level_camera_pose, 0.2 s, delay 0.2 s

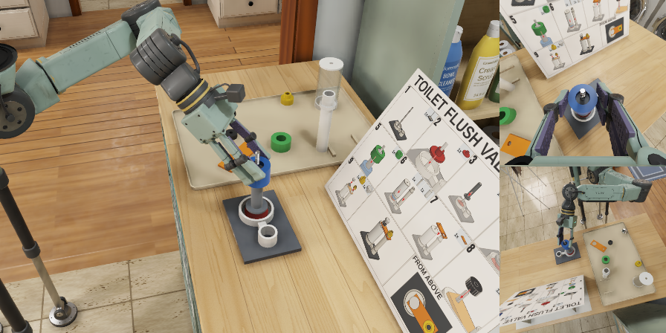R 14 562 643, 65 73 -22, -34 2 -94, 46. Base. Camera 1565, 0 66 75, 100 -1 0
R503641411565573478466502406046 B500500500

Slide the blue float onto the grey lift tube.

R503652411564573477466501406039
